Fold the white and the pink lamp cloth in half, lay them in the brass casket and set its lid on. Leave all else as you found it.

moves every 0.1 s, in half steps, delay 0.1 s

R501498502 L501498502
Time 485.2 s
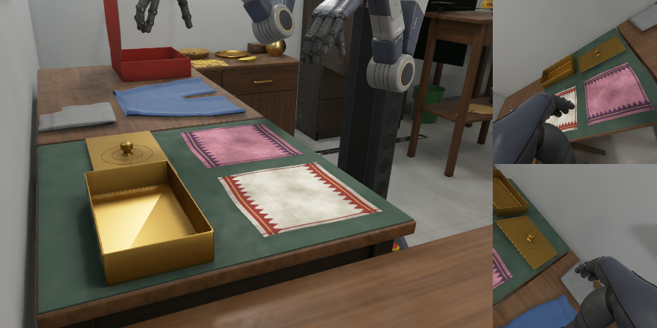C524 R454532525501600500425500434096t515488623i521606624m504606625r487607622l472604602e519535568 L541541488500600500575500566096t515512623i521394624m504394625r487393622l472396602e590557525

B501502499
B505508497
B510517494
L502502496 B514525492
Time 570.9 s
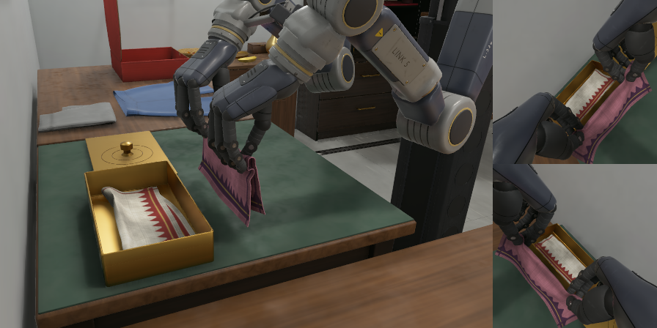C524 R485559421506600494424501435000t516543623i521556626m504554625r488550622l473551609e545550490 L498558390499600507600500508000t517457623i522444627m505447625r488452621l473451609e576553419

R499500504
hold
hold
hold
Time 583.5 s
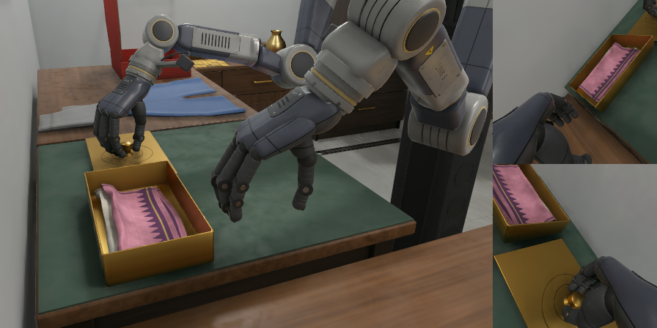C524 R441583455500600500437500422021t515528625i521564626m504563626r487565622l472568609e527550499 L505561364500600501600500508059t515490624i521416625m504416625r487415622l472413609e576550410

Rt499500500i500494500m500494500r500495500l500494500
Ri500494500m500499500r500495500l500494500
Ri500494500m500500499r500495500l500494500
Rt501512497i500496498m500496498r500494500l500493500
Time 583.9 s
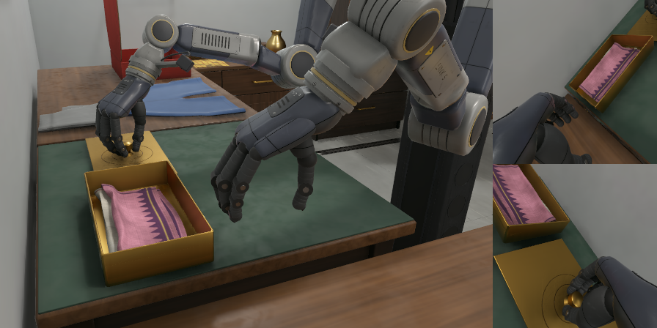C524 R441583455500600500437500422016t515528625i521559626m504560626r487559622l472561609e527550499 L505561364500600501600500508059t515490624i521416625m504416625r487415622l472413609e576550410

Rt502525492i499491496m500491497
Rt503532488i499487494m500489496
R500498503t502525490i499489495m500491496
R500498503i499488495m501490495
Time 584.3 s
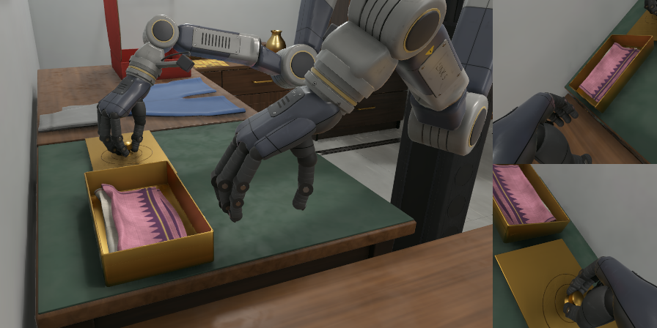C524 R442583455500600500437500422011t515532624i521557625m504560626r487553622l472555609e528550499 L506561364499600501600500508059t515490624i521416625m504416625r487415622l472413609e576550410

R500490503t503527489i499487495m501488495
R502482501t504530487i499485494m501487495
R501476498t503526489i499486494
R503472500t503527488i498485493m501485493 L503498503
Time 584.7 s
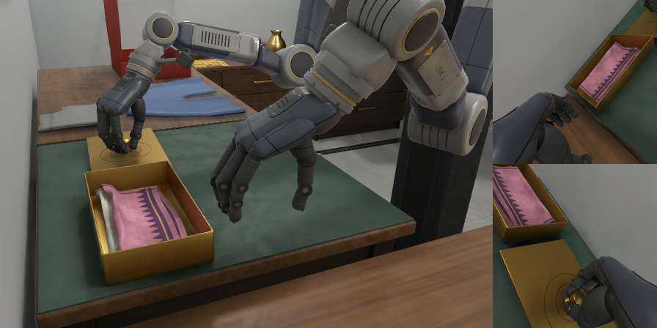C524 R441581456500600500437500422009t516535623i522557625m503561626r487553622l472554609e527550499 L505561363500600501600500508059t515490624i521416625m504416625r487415622l472413609e576550410

R500468500t502529487i498483493m502484493
R497466500i498484493
R500466500m502484492
R502464501t502530486i497485493m501480491r500498500l500498500
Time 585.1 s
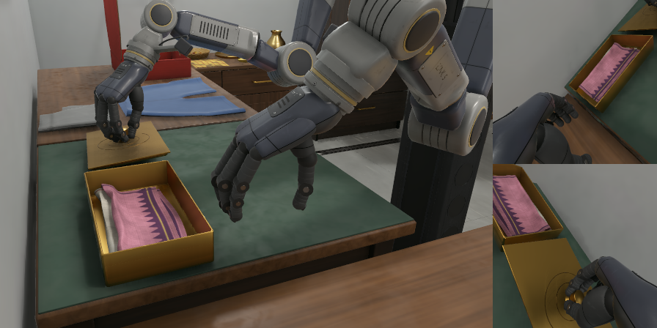C524 R441574455500600500437500422007t516536623i523554624m504562627r487553622l472554609e526548498 L506561364500600501600500508059t515490624i521416625m504416625r487415622l472413609e576550410

R503466500e492488485
R503470497
R505472494
R506476492
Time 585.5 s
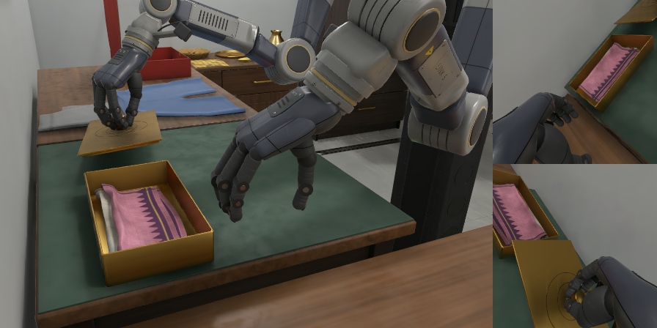C524 R441568455500600500437500422004t517538623i523551623m502562628r487551622l472553609e524546495 L506561364500600501600500508059t515490624i521416625m504416625r487415622l472413609e576550410

R507480485t501527487i497489495m503479490
R508482481
R508486481
R507488485
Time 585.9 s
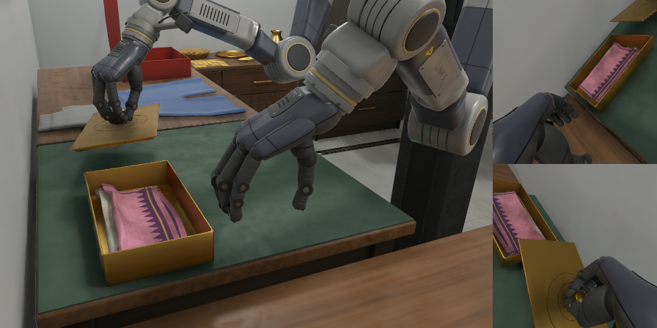C524 R443564451500600500437500422003t517539623i522551623m499562627r487551622l472552609e524545494 L506561364500600501600500508059t515490624i521416625m504416625r487415622l472413609e576550410

hold
R503496500t500525488m506479489
hold
Rm503480490
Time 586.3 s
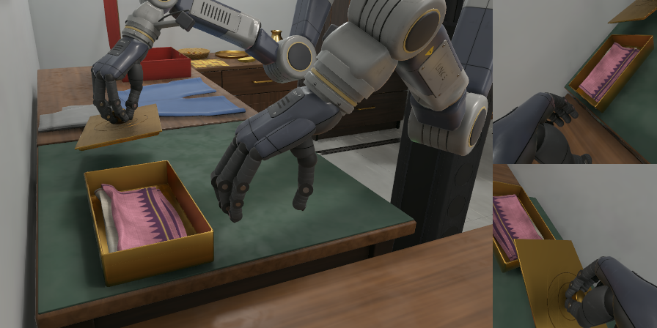C524 R443564449500600500437500422003t516538623i522550623m507564628r487551622l472552609e524545493 L506561364500600501600500508059t515490624i521416625m504416625r487415622l472413609e576550410

R503496500i498494497m495482491r500499499
R506496492500500503500t503527487i499497498r501497499
R510496482500498503500t503526488m498481491
R512498476502496504500t502524489i499490496m501480491r500501501
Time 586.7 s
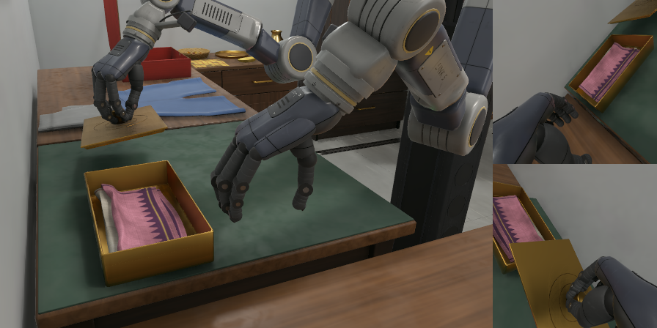C524 R444563448499600500437500422002t515539623i520549622m504563627r487550621l472552609e524545493 L505561364500600501600500508059t515490624i521416625m504416625r487415622l472413609e576550410

R512498473502496504500
R514496470502496504500
R516496466500496506500
R517496464500494506500
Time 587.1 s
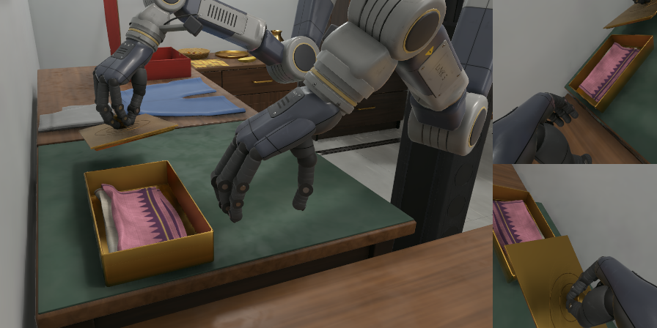C524 R446564441496600502440499420002t514538623i519548623m506563627r487551622l472552609e526545491 L505561364500600501600500508059t515490624i521416625m504416625r487415622l472413609e576550410

R518496463502494507500
R518496460502496507500
R518496460500494506500
R521498460500494506500t504525489i501491495m499480490r500499499
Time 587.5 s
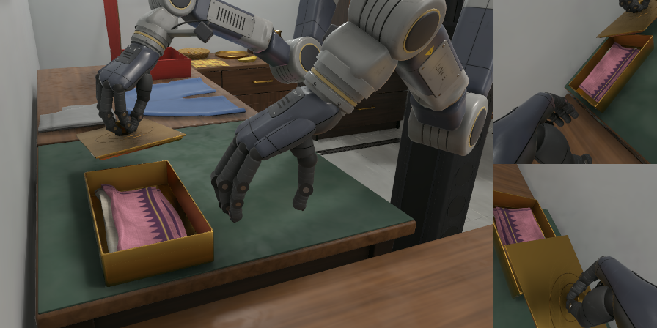C524 R449564433492600503442497418002t514538623i519548623m506563627r487551622l472552609e528545490 L506561364500600501600500508059t515490624i521416625m504416625r487415622l472413609e576550410

R521498460502494507500
R520498457r501496498
R517496454499496504500t503524489m503480489r501496498
R519498453499496504500e507486480
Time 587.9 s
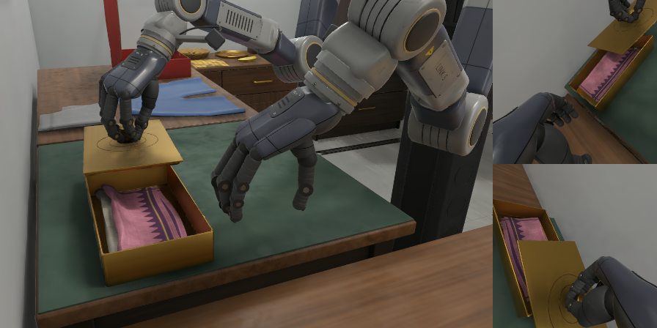C524 R454564422488599503446496416001t516539623i520548622m502561627r488549621l472552609e529544488 L506561364500600501600500508059t515490624i521416625m504416625r487415622l472413609e576550410

R520498454t501524489m500478488r500499500
R520498454500498503500t502526488i500490495m495479489l501499500
R519498456502498504500
R518498460500498503500i498490495m497479488r500498499
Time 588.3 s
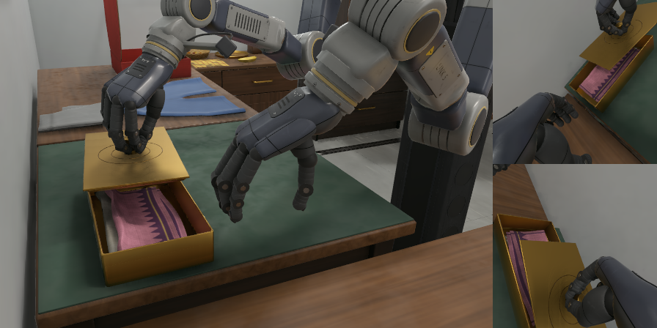C524 R458564412485599504448495415000t517540623i523547622m506559626r488547620l472552610e530541484 L506561363499600501600500508059t515490624i521416625m504416625r487415622l472413609e576550410

R518498463500496503500t502526487i495492496m500487495
R520498464499496504500
R518498466t501525487i497487494m502487495
R517498470500498503500t501526486i498485493m502485494r500502502l500498500
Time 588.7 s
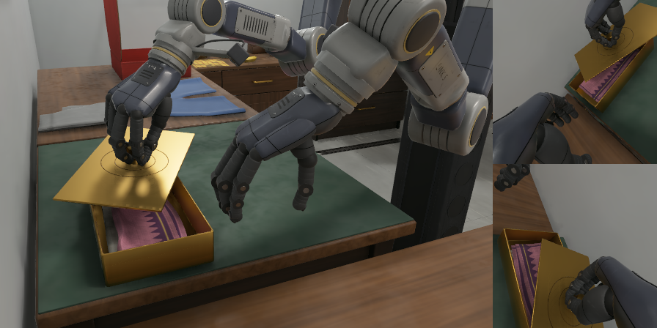C524 R462565403483598504450495413000t518543622i521552624m503558626r488543618l473551609e531538480 L506561363500600501600500508059t515490624i521416625m504416625r487415622l472413609e576550410

R513498472
R512504476
R511506478
R510510482
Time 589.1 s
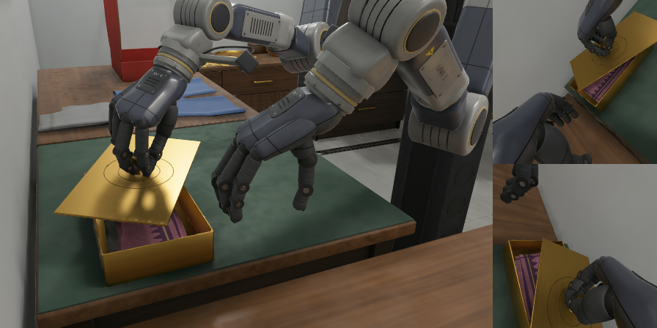C524 R464566396482598504451494413000t519543622i523551624m503558627r489543619l473550609e531536478 L506561363500600501600500508059t515490624i521416625m504416625r487415622l472413609e576550410

R506510487
R504504495
R502498501
hold
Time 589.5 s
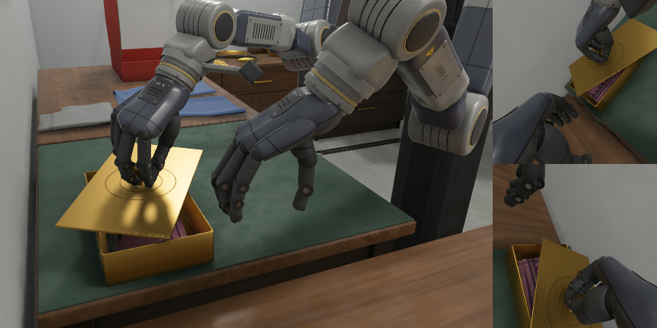C524 R465568393482598504451494413000t519543622i523551624m503558627r489543619l473550609e531535477 L506561363500600501600500508059t515490624i521416625m504416625r487415622l472413609e576550410

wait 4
R500494503
hold
hold
hold
R502496504500496500500
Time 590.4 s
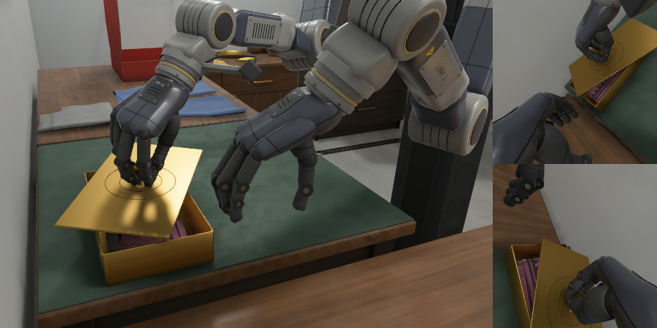C524 R465568393482598504451494413000t519543622i523551624m503558627r489543619l473550609e531535477 L506561363500600501600500508059t515490624i521416625m504416625r487415622l472413609e576550410

R502496504498492499500
R500496506498492499500
R500496506497490497500
R502496504497488497500
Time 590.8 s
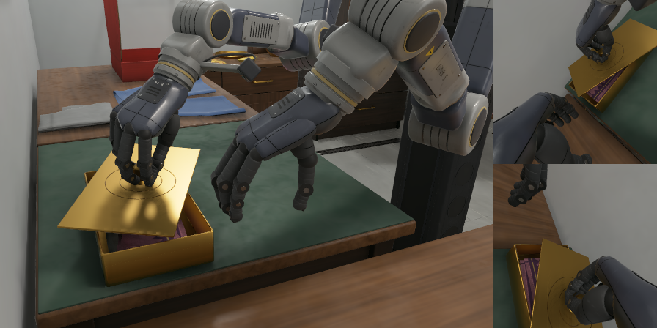C524 R465568393483598502455494411000t519543622i523551624m503558627r489543619l473550609e530535477 L506561363500600501600500508059t515490624i521416625m504416625r487415622l472413609e576550410

R502496504497488497500
R502496504497488497500
R500496503495488496500
R500496503498486496500
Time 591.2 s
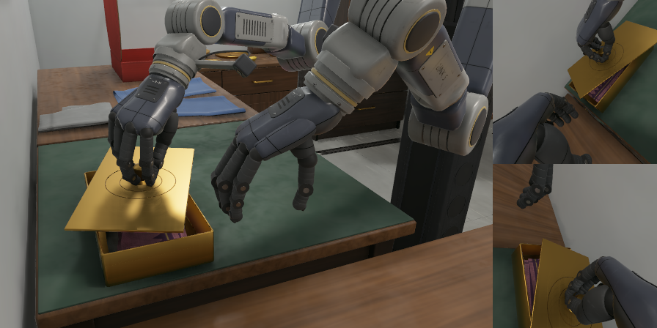C524 R465568394485599499463493407000t519543622i523551624m503558627r489543619l473550609e529535478 L506561363500600501600500508059t515490624i521416625m504416625r487415622l472413609e576550410

R502498504498484499500
R502498504498484499500
R502500504498486499500
R500498503498486499500
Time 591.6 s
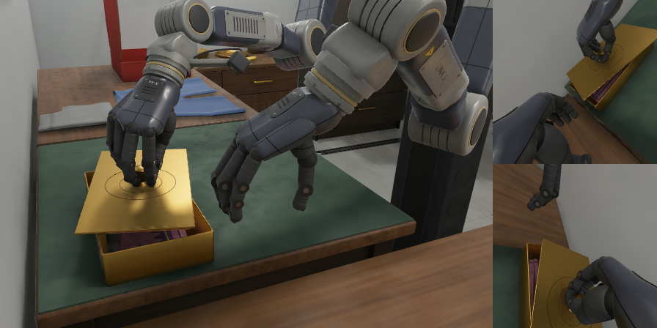C524 R465568394487599496474493404000t519543622i523551624m503558627r489543619l473550609e527534478 L506561363500600501600500508059t515490624i521416625m504416625r487415622l472413609e576550410

R503498503498486499500
R502496504500486500500
R502498504501486498500
R502498504498488499500
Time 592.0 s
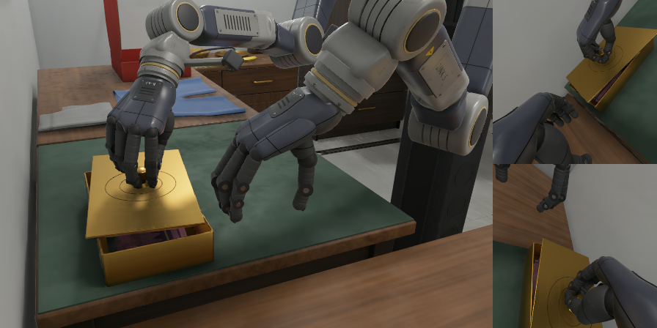C524 R466569394489599494485492401000t519543622i523551624m503558627r489543619l473550609e525533478 L506561363500600501600500508059t515490624i521416625m504416625r487415622l472413609e576550410

R502498504498490499500
R499498504500490500500
R499496504500492500500
hold
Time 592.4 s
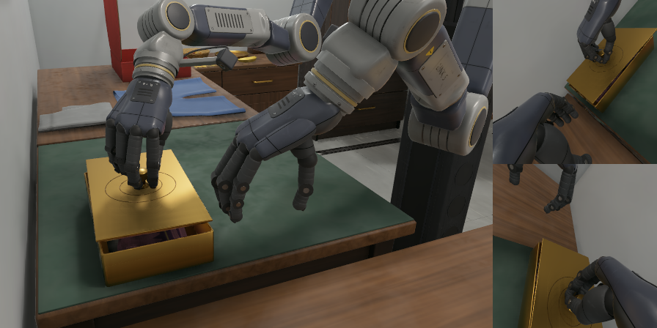C524 R466569394490599493493492401000t519543622i523551624m503558627r489543619l473550609e523532478 L506561363500600501600500508059t515490624i521416625m504416625r487415622l472413609e576550410

R503496503500498500500
hold
R500496503
hold
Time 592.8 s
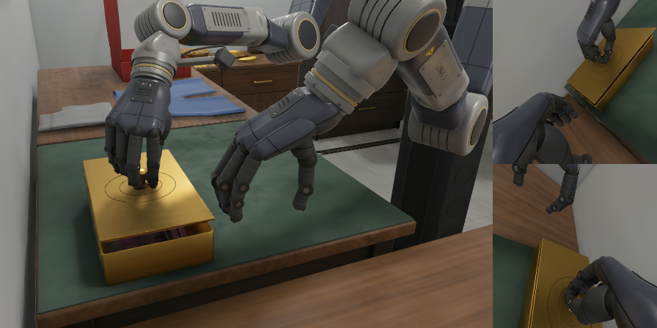C524 R466569394491599493495492400000t519543622i523551624m503558627r489543619l473550609e522531478 L506561363500600501600500508059t515490624i521416625m504416625r487415622l472413609e576550410

hold
R503496500
R503498497
R504500495
R503500497
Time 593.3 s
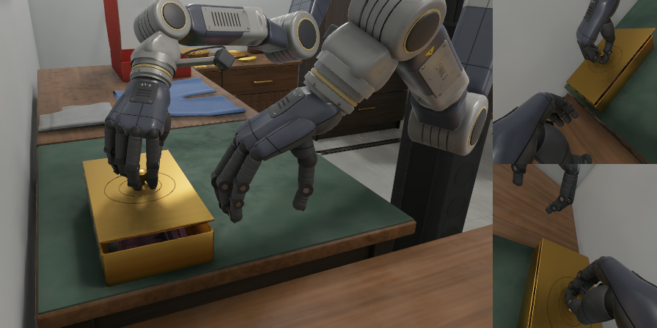C524 R466569393491599493495492400000t519543622i523551624m503558627r489543619l473550609e522531478 L506561363500600501600500508059t515490624i521416625m504416625r487415622l472413609e576550410

R500500500
R500502503
R500502503
hold
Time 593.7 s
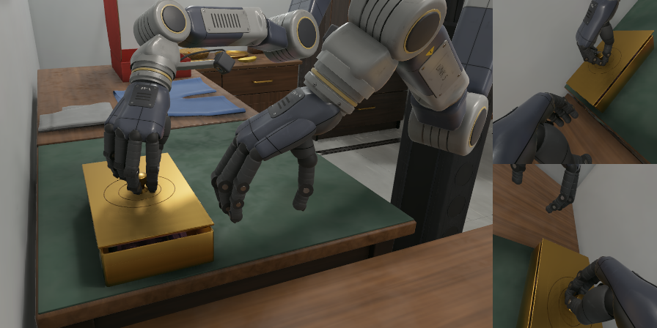C524 R466570393491599493495492400000t519543622i523551624m503558627r489543619l473550609e522531478 L506561363500600501600500508059t515490624i521416625m504416625r487415622l472413609e576550410

hold
hold
R502498504
R502500504
R502500504
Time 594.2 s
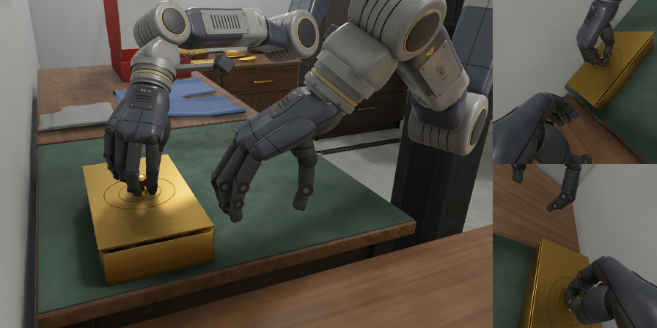C524 R466571393491599493495492400000t519543622i523551624m503558627r489543619l473550609e522531478 L506561363500600501600500508059t515490624i521416625m504416625r487415622l472413609e576550410

R503498505
R505498504
R503498503
R500500503
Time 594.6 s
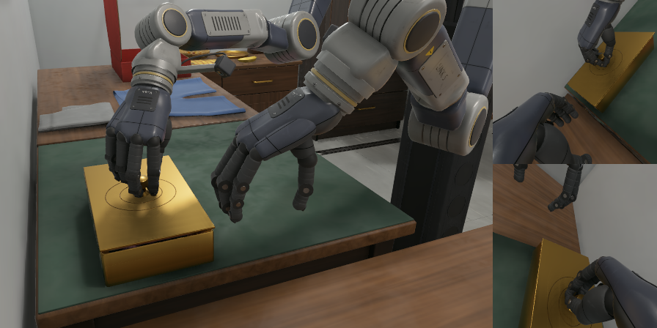C524 R466572393491599493495492400000t519543622i523551624m503558627r489543619l473550609e522531478 L506561363500600501600500508059t515490624i521416625m504416625r487415622l472413609e576550410

hold
R502498504
R502498504
R502500504
R502502504
hold
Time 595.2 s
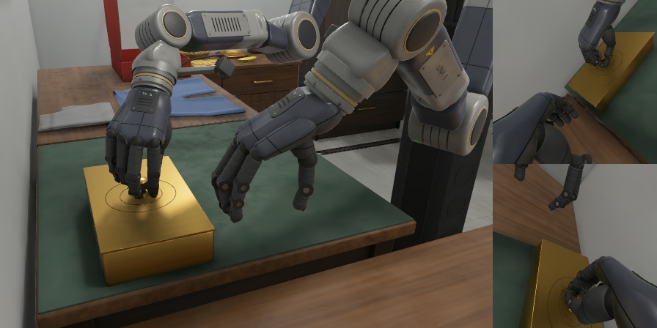C524 R466572393491599493495492400000t519543622i523551624m503558627r489543619l473550609e522531478 L506561363499600501600500508059t515490624i521416625m504416625r487415622l472413609e576550410

R502504504
R502506504
R502496504
hold
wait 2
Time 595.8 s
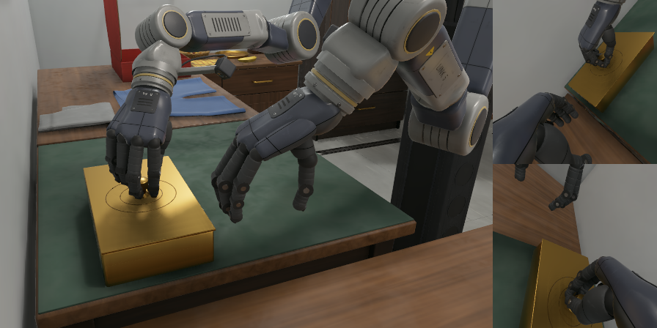C524 R466572393491599493496492400000t519543622i523551624m503558627r489543619l473550609e522531478 L506561363500600501600500508059t515490624i521416625m504416625r487415622l472413609e576550410

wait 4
R502498501
R500498500
R500498500
R499498502
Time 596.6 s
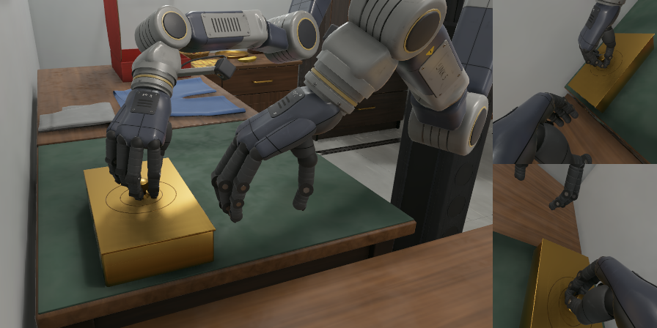C524 R466573393491599493495492400000t519543622i523551624m503558627r489543619l473550609e522531478 L506561364499600501600500508059t515490624i521416625m504416625r487415622l472413609e576550410

hold
R500500503
hold
R502502501
R503502503
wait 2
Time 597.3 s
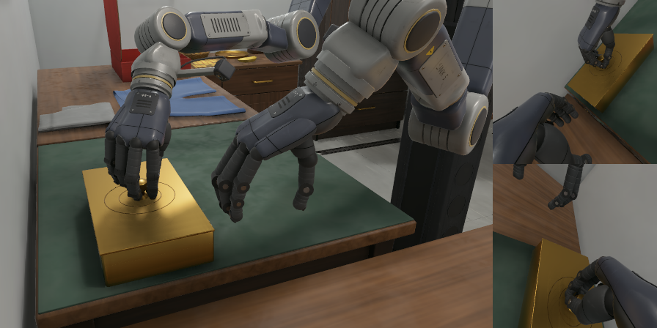C524 R466573392491599492495492400000t519543622i523551624m503558627r489543619l473550609e522531478 L506561364500600501600500508059t515490624i521416625m504416625r487415622l472413609e576550410

R502504504
hold
hold
R502506504
hold
R500496503500500500500
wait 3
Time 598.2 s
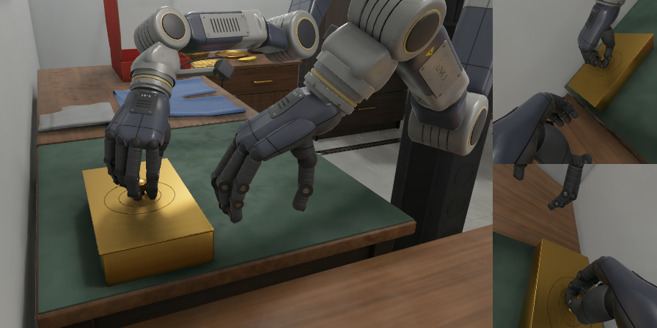C524 R466573392491599492496492400000t519543622i523551624m503558627r489543619l473550609e522531478 L506561363500600501600500508059t515490624i521416625m504416625r487415622l472413609e576550410

R502498504
hold
Rt501527486i497484493m502487495r500501500
Rt500521490i497489495m502489495r499504501l499503500
Rt498503497i500502499m501500498r498514503l499508501
Rt497486502i501513501m500508500r498521503l499519500
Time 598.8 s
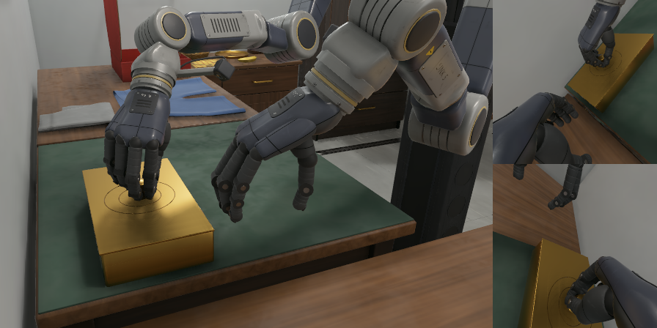C524 R465573393491599492495492400000t519543622i520552625m504558627r488545620l472551609e522531478 L506561363499600501600500508059t515490624i521416625m504416625r487415622l472413609e576550410

Rt496481502i500512501m500511499r500521502
R500498503t496479503i500515501m500510499r501510499l501509499
Rt496484501i501508500m500505499r501507499l501506499
R500504506501500498500t498488501i500504500r500503500l501504500
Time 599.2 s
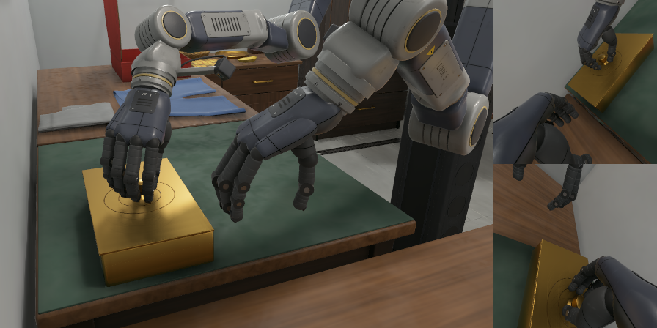C524 R466572392490599492495491400027t515526624i521568625m504569625r487567621l472568609e522531478 L506561363499600501600501508059t515490624i521416625m504416625r487415622l472413609e576550410

hold
R502504504t500484499i500508500m500508500r500509500l500509500
R502502504t500490500i500503500m500503500r500503500l500503500
Rt500484499i500509500m500509500r500509500l500508500
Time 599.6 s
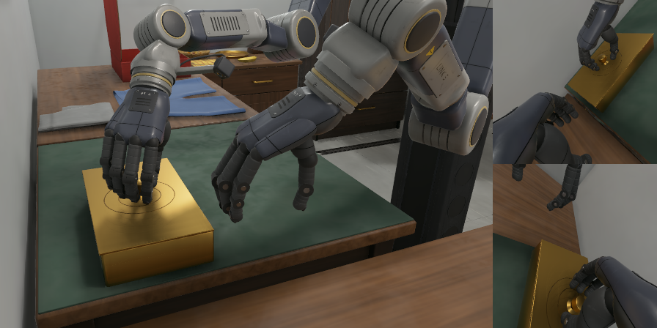C524 R466572392491599493495492400038t514519624i521572625m504572625r487572622l473574609e522530478 L506561363499600501600500508059t515490624i521416625m504416625r487415622l472413609e576550410

R502498504t501481498i500512500m500512500r500512500l500512500
Rt501482498
Rt501495500l500506499
Rt501507502i500502500
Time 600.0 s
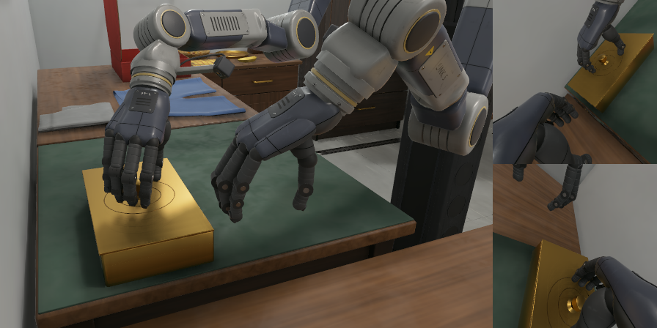C524 R466572393491599493495492400075t515496622i521586625m504586625r487586622l472589609e522531478 L506561363500600501600500508059t515490624i521416625m504416625r487415622l472413609e576550410

Rt500510502
Rt500510501
R500496503t500508501
R500492503
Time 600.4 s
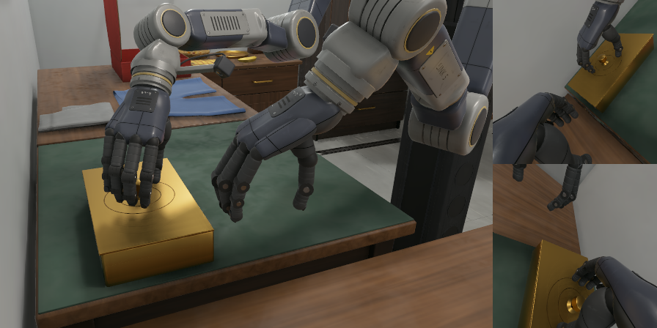C524 R466572393491599493495492400067t515504624i521587626m504586625r487587622l472589609e522531478 L506561364499600501600500508059t515490624i521416625m504416625r487415622l472413609e576550410

R500482503t500502500
R502470504t500499500 Lt500501500i500499500m500499500r500499500l500499500
R503460503t500498500 L506494505t500502500i500498500
R501456498 L512492507t500501500i500499500
